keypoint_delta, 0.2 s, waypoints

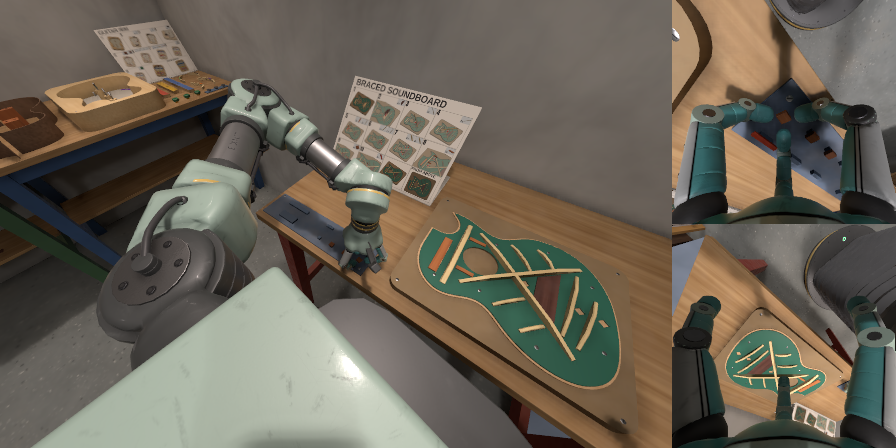R 429 310 -72, 0 100 0, -91 0 42, 142, tips 0 -82 147, 71 41 147, -71 41 147. L 61 522 313, 0 100 0, -75 0 -66, 26, tips 0 21 133, 18 -11 133, -18 -11 133. Base. Head 45 50. Camera 530, 0 77 64, 100 0 0

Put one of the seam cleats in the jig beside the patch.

R500500500i500500500m500500500 L501501500503501503496501497t500500500i500500500m500500500 B500500500
